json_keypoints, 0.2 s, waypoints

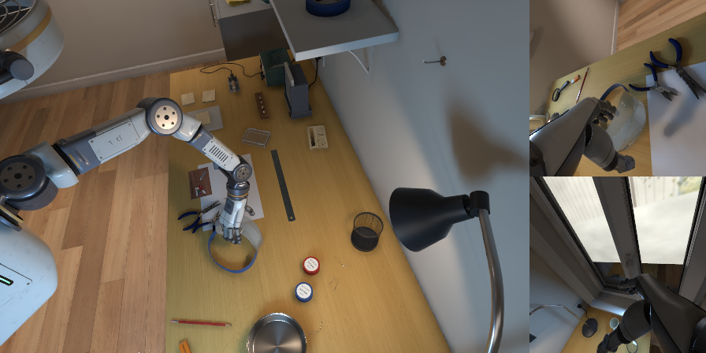R 387 -44 743, 44 64 -63, 77 -63 -10, 96, tips 15 -12 123, 21 106 124, 4 106 125, -13 107 122, -28 104 102. L 205 488 56, 19 21 -96, 13 96 24, 78, tips 15 0 124, 21 -93 126, 4 -93 125, -13 -94 121, -27 -93 108. Camera 636 178 934, -43 45 -78, 81 57 -12
{"right": {"points": [333.5, -121.3, 817.9, 341.7, -7.9, 748.3, 431.4, -80.6, 737.0], "thumb": [14.9, -11.9, 123.1], "index": [21.1, 105.6, 124.2], "middle": [3.9, 106.2, 125.3], "ring": [-12.6, 106.7, 121.6], "little": [-28.2, 104.3, 102.2]}, "left": {"points": [182.3, 462.6, 171.5, 211.1, 534.7, 67.8, 198.3, 440.8, 44.8], "thumb": [14.9, -0.5, 124.3], "index": [21.1, -92.9, 125.6], "middle": [3.9, -93.1, 125.4], "ring": [-12.6, -93.8, 121.3], "little": [-27.1, -93.1, 107.8]}}

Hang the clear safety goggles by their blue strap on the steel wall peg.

{"right": {"points": [333.7, -121.6, 817.6, 341.8, -8.1, 748.1, 431.5, -80.8, 736.7]}, "left": {"points": [183.2, 462.5, 166.6, 212.1, 534.6, 63.1, 199.5, 441.2, 39.9], "index": [21.0, -93.1, 125.6], "middle": [4.0, -92.5, 125.2], "little": [-27.4, -94.4, 107.5]}}
